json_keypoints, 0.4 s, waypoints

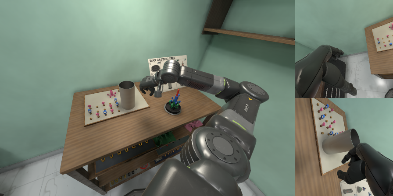R 383 -432 181, 15 -34 -93, 94 35 2, 12, tips 15 28 124, 15 66 125, 6 44 74, -10 40 66, -21 39 60. L 367 50 510, 0 1 -100, -100 0 0, 96, tips 15 12 123, 21 -106 124, 4 -106 125, -13 -107 122, -28 -104 102. Head -49 37. Camera 95 -68 531, 48 -60 -64, -75 -66 6
{"right": {"points": [365.7, -390.8, 292.3, 368.7, -437.6, 180.8, 398.3, -426.7, 181.4], "thumb": [15.0, 28.2, 124.0], "index": [15.3, 65.7, 125.4], "middle": [6.5, 43.8, 74.3], "ring": [-9.5, 40.0, 66.4], "little": [-21.1, 38.6, 59.8]}, "left": {"points": [368.0, 49.6, 630.0, 309.5, 50.4, 510.2, 425.5, 50.2, 509.8], "thumb": [15.3, 12.0, 123.1], "index": [21.1, -105.7, 124.2], "middle": [4.0, -106.2, 125.3], "ring": [-12.5, -106.9, 121.5], "little": [-28.1, -104.4, 102.2]}, "head": [-0.854, 0.639]}

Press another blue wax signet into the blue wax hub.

{"right": {"points": [428.3, -274.6, 236.9, 462.4, -329.1, 134.3, 484.7, -306.7, 134.8], "thumb": [15.1, 28.1, 124.0], "index": [15.3, 65.4, 125.4], "middle": [6.4, 43.9, 74.5], "little": [-21.0, 38.6, 59.9]}, "left": {"points": [368.0, 49.6, 630.0, 309.5, 50.3, 510.3, 425.5, 50.2, 509.8]}}
